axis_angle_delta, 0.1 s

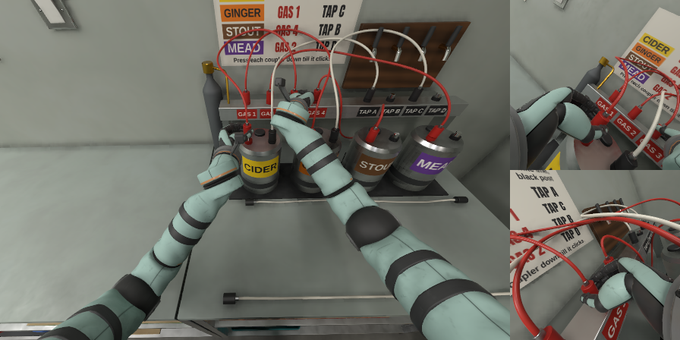R 808 -139 275, 93 28 -24, 29 -96 2, 16, tips 16 25 104, 19 53 106, 4 54 106. L 663 9 245, 74 -66 -12, -66 -75 1, 18, tips 12 -25 104, 18 -55 105, 3 -55 105. Base. Head 0 32. Camera 216 -18 535, 70 1 -71, 0 -100 -1

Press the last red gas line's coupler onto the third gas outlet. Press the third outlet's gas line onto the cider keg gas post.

right position: 0.0 0.1 -0.1; rotation: 0.41 0.91 0.00 0.3; gripper: 1.7; thumb: 0.0 0.0 0.0; index: -0.1 0.1 0.0; middle: 0.0 0.1 0.0
left position: 0.0 0.0 0.0; gripper: 0.3; thumb: 0.1 -1.2 -0.4; index: 0.0 0.7 -0.2; middle: 0.0 0.3 -0.1
base: 0.0 0.0 0.0
head: -0.1 0.0
